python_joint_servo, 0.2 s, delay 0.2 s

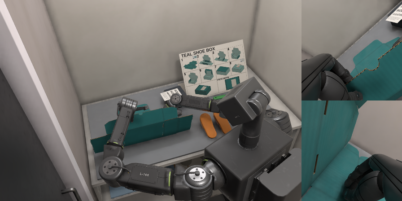R joints 61 12 -63 47 109 -54 -56, 613 25 30, -10 37 -92, 37 87 31, 4, tips 13 31 104, 17 48 105, 4 48 106, -10 49 102, -23 50 92. L joints 85 46 -74 98 68 -71 34, 597 173 224, 1 -1 -100, -95 30 -1, 0, tips 13 -24 104, 17 -35 103, 4 -35 103, -10 -38 102, -24 -40 92. Torso joints 727. Base. Camera -301 579 1203, 64 -38 -67, -57 -81 -9
right.servo_j([1.057, 0.215, -1.100, 0.814, 1.904, -0.946, -0.980])
right.gripper.move(0.004)
right.move_thumb(0.013, 0.031, 0.104)
right.move_index(0.017, 0.048, 0.105)
right.move_middle(0.004, 0.048, 0.106)
right.move_ring(-0.010, 0.049, 0.102)
right.move_little(-0.023, 0.050, 0.092)
left.servo_j([1.483, 0.811, -1.284, 1.702, 1.181, -1.244, 0.592])
left.gripper.move(0.000)
left.move_thumb(0.013, -0.024, 0.104)
left.move_index(0.017, -0.035, 0.103)
left.move_middle(0.004, -0.035, 0.103)
left.move_ring(-0.010, -0.038, 0.102)
left.move_little(-0.024, -0.040, 0.092)
torso.move(0.727)
base.move(0.000, 0.000, 0.000)

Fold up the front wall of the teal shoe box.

right.servo_j([1.057, 0.179, -1.085, 0.727, 1.930, -0.983, -1.018])
right.gripper.move(0.020)
right.move_thumb(0.010, 0.015, 0.107)
right.move_index(0.018, 0.047, 0.106)
right.move_middle(0.004, 0.049, 0.105)
right.move_little(-0.023, 0.051, 0.092)
left.servo_j([1.550, 0.688, -1.362, 1.485, 1.259, -1.245, 0.510])
left.move_thumb(0.018, -0.053, 0.092)
left.move_index(0.015, -0.023, 0.096)
left.move_middle(0.006, -0.021, 0.092)
left.move_little(-0.024, -0.040, 0.091)
torso.move(0.730)
